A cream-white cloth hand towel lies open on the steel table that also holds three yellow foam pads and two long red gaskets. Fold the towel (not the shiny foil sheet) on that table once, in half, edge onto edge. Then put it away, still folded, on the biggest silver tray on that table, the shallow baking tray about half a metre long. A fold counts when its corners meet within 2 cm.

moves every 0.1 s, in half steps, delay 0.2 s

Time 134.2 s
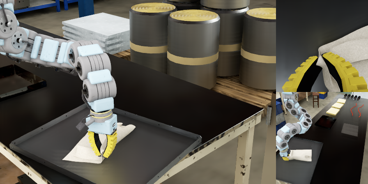C524 R470678529500600500407500537003e446616581

R535502484
R531494486500500500500
R523484490e519484489
R510466497
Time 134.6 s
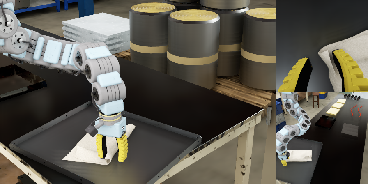C524 R478679526500600500407500537045e450616576

R496452502e510468510
R484452508e506468518
R474462513e501470521
R480480509e499482514
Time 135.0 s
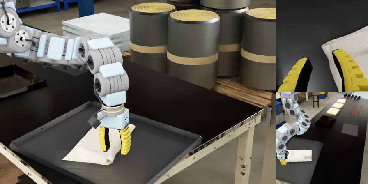C524 R479670525501600499407501537045e453611576

Re500496503
hold
hold
hold
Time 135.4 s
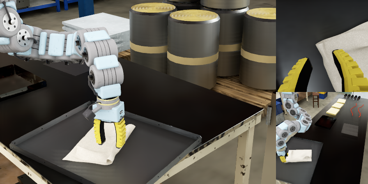C524 R476667527501600500407501537045e453607579

R499492502e500490500
R499478502e499474502
R500464500e500462500
R500452500e503456500
R500446500e503454500
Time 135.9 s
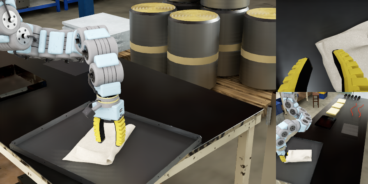C524 R476664527500600500407500537045e453604579

R500450500e501456498
R500458500e500456500
R500458500e500456500
R502456501e500456500
